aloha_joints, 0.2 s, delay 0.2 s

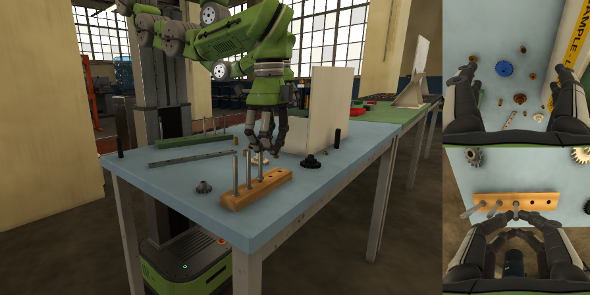R joints 4 45 17 33 141 117 46, 673 -243 970, 0 0 -100, -1 100 0, 4, tips 19 -10 146, 18 10 146, -18 5 145, -18 -6 145. L joints 11 -35 76 76 111 159 -81, 406 260 1009, 0 0 -100, 100 0 0, 126, tips 18 74 147, 18 -74 147, -18 -74 147, -18 74 147. Torso joints 810. Base. Camera 965 -683 1118, -68 68 -27, 72 70 -3
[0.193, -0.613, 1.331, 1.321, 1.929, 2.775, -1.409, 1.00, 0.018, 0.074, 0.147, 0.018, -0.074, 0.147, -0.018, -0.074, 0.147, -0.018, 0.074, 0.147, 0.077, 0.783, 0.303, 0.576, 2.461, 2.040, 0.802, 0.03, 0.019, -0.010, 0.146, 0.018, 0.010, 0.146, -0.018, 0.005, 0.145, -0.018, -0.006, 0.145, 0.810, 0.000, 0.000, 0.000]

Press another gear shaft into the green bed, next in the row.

[0.193, -0.614, 1.331, 1.321, 1.929, 2.775, -1.410, 1.00, 0.018, 0.074, 0.147, 0.018, -0.074, 0.147, -0.018, -0.074, 0.147, -0.018, 0.074, 0.147, 0.076, 0.762, 0.373, 0.586, 2.409, 2.130, 0.753, 0.00, 0.019, 0.003, 0.140, 0.018, -0.009, 0.137, -0.018, -0.012, 0.136, -0.018, 0.011, 0.136, 0.810, 0.000, 0.000, 0.000]
